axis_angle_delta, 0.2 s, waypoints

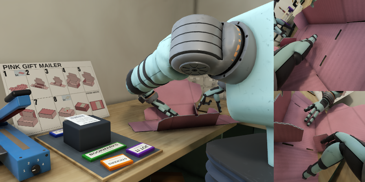R 544 -168 849, 3 4 -100, 59 81 5, 61, tips 13 -11 103, 13 90 104, 5 37 63. L 580 53 791, 1 -1 -100, 40 92 0, 25, tips 47 -87 63, 23 -121 81, 4 -128 86. Base. Camera -319 511 1118, 92 -34 -17, -34 -94 1

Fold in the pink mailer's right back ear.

right position: 0.6 0.9 -0.4; gripper: 6.1; thumb: 0.0 0.0 0.0; index: 0.1 0.0 0.0; middle: 0.0 0.0 0.0
left position: 0.0 0.2 -0.8; rotation: 0.98 -0.19 -0.06 2.6; gripper: 1.0; index: -0.1 0.1 0.1; middle: 0.1 1.5 1.4
base: 0.0 0.0 0.0
